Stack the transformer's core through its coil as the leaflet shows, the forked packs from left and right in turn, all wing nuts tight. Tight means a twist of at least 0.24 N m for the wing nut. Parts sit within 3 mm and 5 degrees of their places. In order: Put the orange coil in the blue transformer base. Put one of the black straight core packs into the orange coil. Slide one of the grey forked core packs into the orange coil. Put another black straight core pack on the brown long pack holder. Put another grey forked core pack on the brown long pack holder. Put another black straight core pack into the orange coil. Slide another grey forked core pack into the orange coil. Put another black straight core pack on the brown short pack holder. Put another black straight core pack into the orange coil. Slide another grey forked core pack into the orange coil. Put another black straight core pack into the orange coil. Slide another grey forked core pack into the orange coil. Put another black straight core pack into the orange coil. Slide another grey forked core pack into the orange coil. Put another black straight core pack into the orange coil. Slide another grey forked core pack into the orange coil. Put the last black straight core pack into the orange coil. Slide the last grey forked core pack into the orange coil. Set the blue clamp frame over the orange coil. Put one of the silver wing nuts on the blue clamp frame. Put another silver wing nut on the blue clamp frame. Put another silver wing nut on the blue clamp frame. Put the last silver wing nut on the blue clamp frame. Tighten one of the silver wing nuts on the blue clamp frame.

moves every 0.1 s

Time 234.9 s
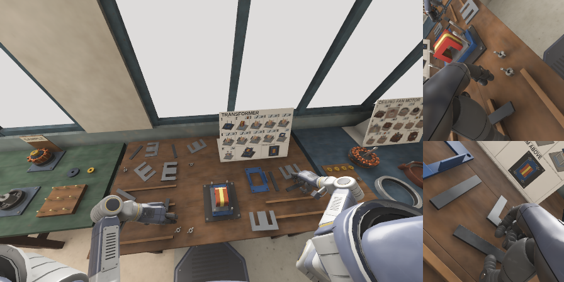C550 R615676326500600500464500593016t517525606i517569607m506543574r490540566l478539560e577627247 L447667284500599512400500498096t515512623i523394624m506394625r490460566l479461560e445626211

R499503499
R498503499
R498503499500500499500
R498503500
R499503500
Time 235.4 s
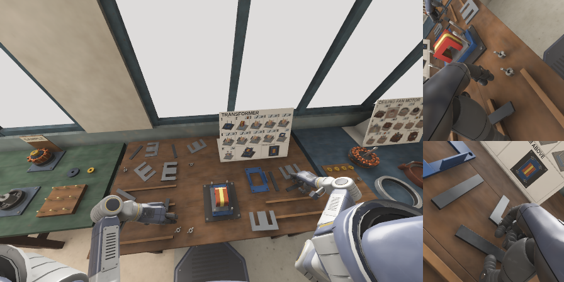C550 R615677326501600500464500593016t517525606i517569607m506543574r490540566l478539560e576627247 L447667284500599512400500498096t515512623i523394624m506394625r490460566l479461560e445626211

hold
hold
hold
R500502499
R500503499501500500500
R500505499
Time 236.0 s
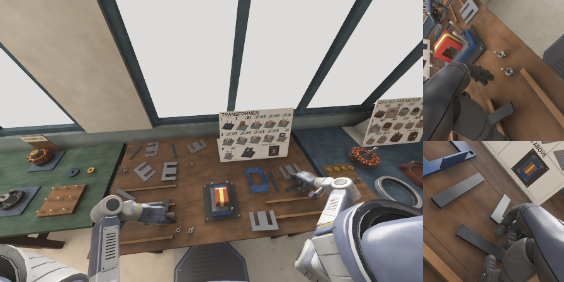C550 R615678326501600500463500593016t517525606i517569607m506543574r490540566l478539560e576627247 L448667284500599512400500498096t515512623i523394624m506394625r490460566l479461560e445626211

R499506499
R499505499
hold
R500501499
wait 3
R499501499
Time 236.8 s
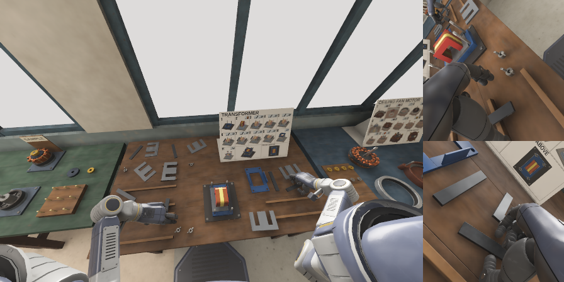C550 R615680326501600500464500593016t517525606i517569607m506543574r490540566l478539560e575627247 L448667284500599512400500498096t515512623i523394624m506394625r490460566l479461560e445626211

R499502499
R500502499
R500502499
hold
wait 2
Rt500505500i500495500
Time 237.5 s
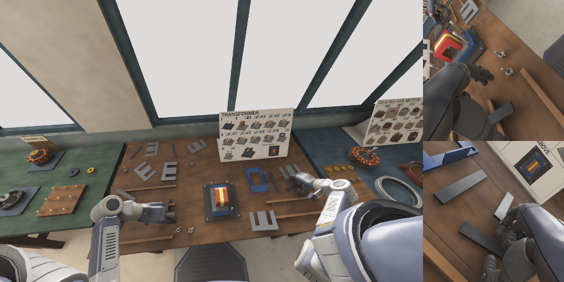C550 R615681326501600500464500593016t517525606i517569607m506543574r490540566l478539560e575627247 L447667284500599512400500498096t515512623i523394624m506394625r490460566l479461560e445626211

hold
hold
Ri501495500
hold
Rt501501500i501495500
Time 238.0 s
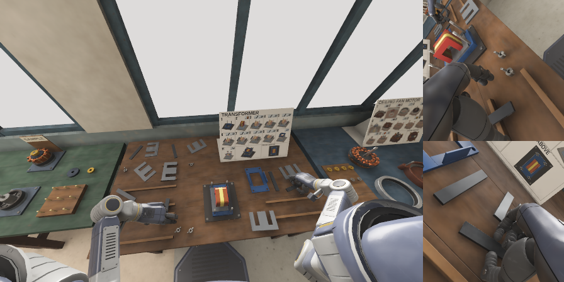C550 R615681326501600500464500593008t517530606i518562608m506543574r490540566l478539560e575627247 L448667284500599512400500498096t515512623i523394624m506394625r490460566l479461560e445626211

Rt501503500i500501500
hold
Rt500500499i500498499
R499502499t500502498i500494498m500500497r500501498l501500498
Rt500504497i501492497r500500497
R500502499i501495498m500500497l501500497
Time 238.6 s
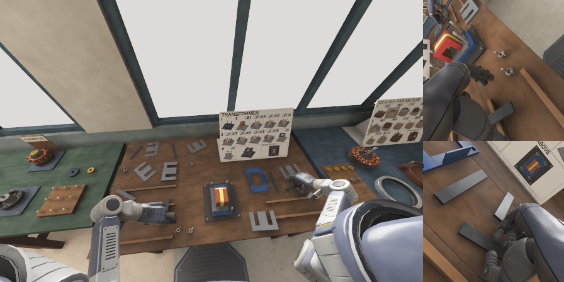C550 R615681326501600501464500593006t517531606i518561607m506543572r490540564l479539558e575627247 L447667284500599512400500498096t515512623i523394624m506394625r490460566l479461560e445626211

Rt501505498i501494498m500500497r500500497
Ri501493498m500500497r500500497l501500497
Rm500500497r500500497
Rm500500497r500500497l500500498
Rm500500497r500500497l500500498
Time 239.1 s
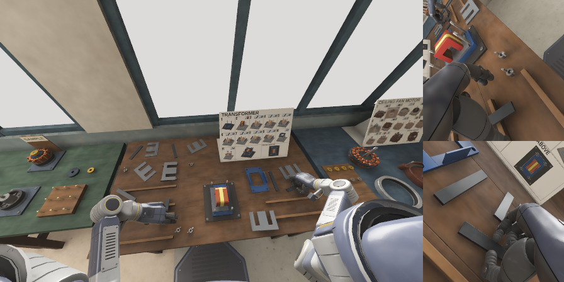C550 R615681326500600500463500593006t518531606i518561608m506543568r490540560l479539555e575627247 L448667284500599512400500499096t515512623i523394624m506394625r490460566l479461560e445626211

R499503499500501500500
R499503499t500505498i501493497m500500497r500501498l500501498
hold
hold
R500500500m500501499r499501499l500501499
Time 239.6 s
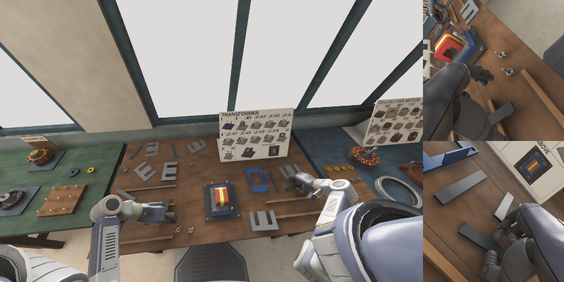C550 R615681326500600500464500593006t518531607i518561608m506543564r491541557l479540552e575627247 L448667284500599512400500498096t515512623i523394624m506394625r490460566l479461560e445626211

R500499500
R501496500
R500493500m500501499r500501499l500501499
R500491500
R499491499
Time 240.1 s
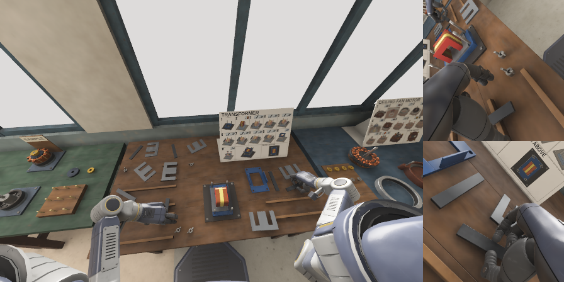C550 R615678326500600500464500593007t518531607i518561608m506545562r490542556l478542551e575627247 L447667284500599512400500499096t515512623i523394624m506394625r490460566l479461560e445626211

R500490498
R499491498
R500495499
hold
hold
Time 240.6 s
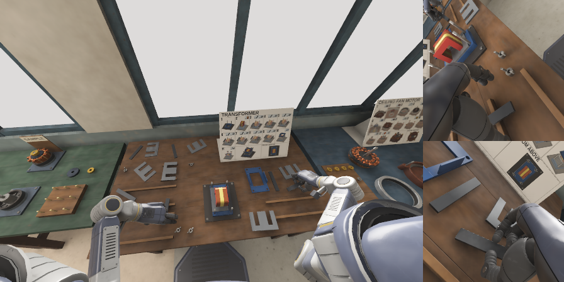C550 R615674326500600500464500593006t518531607i518560608m506545562r490542556l478542551e575627247 L448667284500599512400500498096t515512623i523394624m506394625r490460566l479461560e445626211

Rt499507496i501493496r500501500
R499499499
R498492497
R497486494
R496486491501505500500
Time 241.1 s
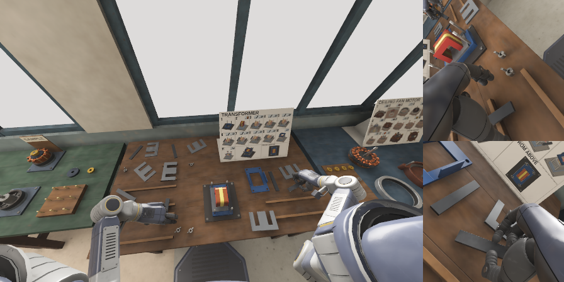C550 R614671325501600500464500593006t517532607i518560608m506545562r490543556l478542551e574627246 L447667284500599512400500498096t515512623i523394624m506394625r490460566l479461560e445626211

R495490490500510500500
R495495490500513500500
R495499490500515500500
R496501490500516500500e470504501
R496501491500516500500e470503502
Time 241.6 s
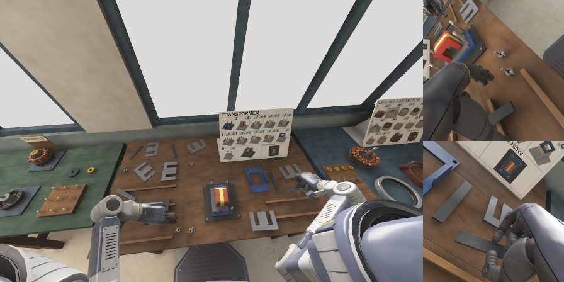C550 R612669320501600501489499599006t517532607i518560608m506545562r490543556l478542551e561630245 L448667284500599512400500498096t515512623i523394624m506394625r490460566l479461560e445626211

R495501491500516500500
R496501490500517500500
R496501490500517500500
R496501490500516500500
R496501491500516500500
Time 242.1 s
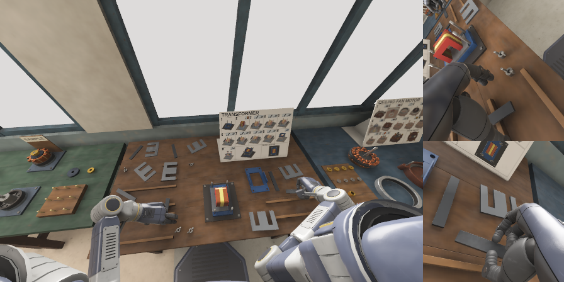C550 R610669315500600501520499598006t517532607i518560608m506545562r490543556l478542551e546630244 L448667284500599512400500499096t515512623i523394624m506394625r490460566l479461560e445626211

R496501491500517500500
R496501491500517500500
R496501490500516500500
R496501490500516500500
R496501490500516500500
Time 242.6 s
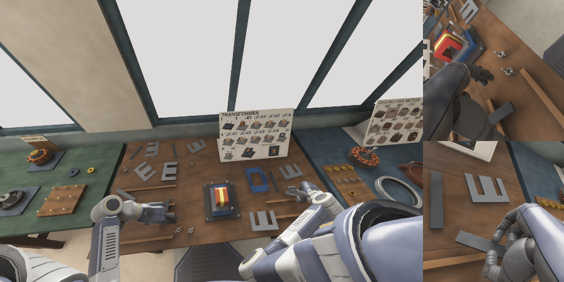C550 R608669310500600501550499587006t517532607i518560608m506545562r490543556l478542551e534628242 L448667284500599512400500498096t515512623i523394624m506394625r490460566l479461560e445626211

R495501491500516500500
R496501491499517500500
R496501490499517500500
R496501490500516499500t501506497
R496503490500516500500e486494497
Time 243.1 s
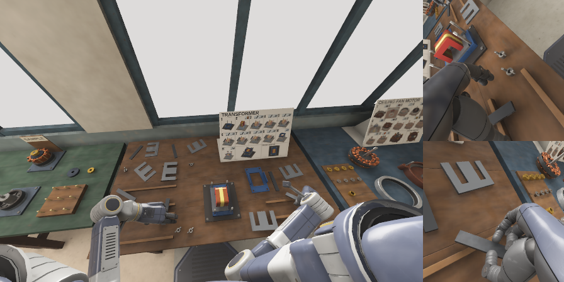C550 R606669305501600500574499567006t517532607i518560608m506545562r490543556l478542551e524625241 L448667284500599512400500498096t515512623i523394624m506394625r490460566l479461560e445626211

R496501491500516500500e490496495
R496502490500516500500e491496495
R496502490500517500500e490495498
R497501491500517500500
R497501491500516500500e493496501
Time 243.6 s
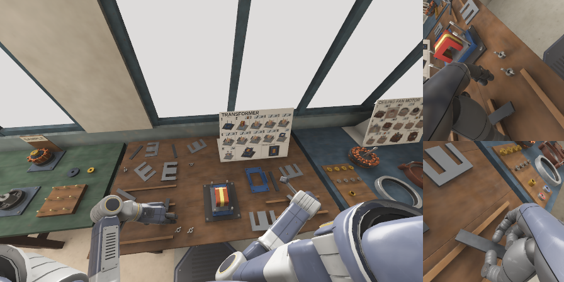C550 R603669300501600500592499540006t518532607i518560608m506545562r490543556l478542551e519622240 L448667284500599512400500499096t515512623i523394624m506394625r490460566l479461560e445626211

R496503491500516500500e496497498
R496503491500516500500e496498499
R496504492500515500500e498499498
R497504493500512500500e502501496
R498507496500507500500e503501496
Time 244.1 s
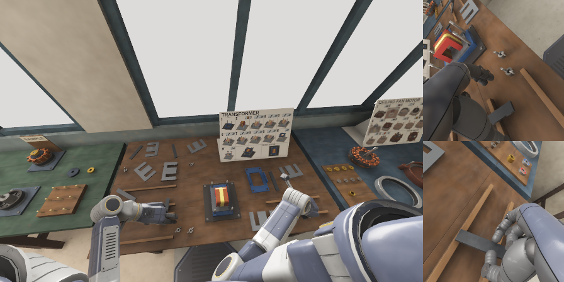C550 R601670296501600500599499513006t518532607i518560608m506545562r490543556l478542551e517621239 L448667284500599512400500499096t515512623i523394624m506394625r490460566l479461560e445626211

R499511498e502501499
Re501500500
R501504499
hold
R500503499
